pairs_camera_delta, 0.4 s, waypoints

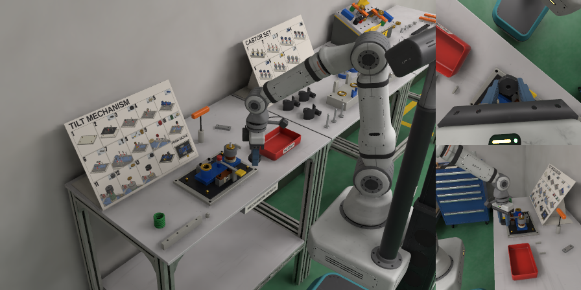R 125 44 1683, 0 82 57, 0 57 -82, 39. Camera 1081, 0 -82 -57

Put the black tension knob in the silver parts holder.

position x=+15 y=+39 z=+14 rotation rx=+0.1 ry=+30.5 rz=+21.0 grip=-10
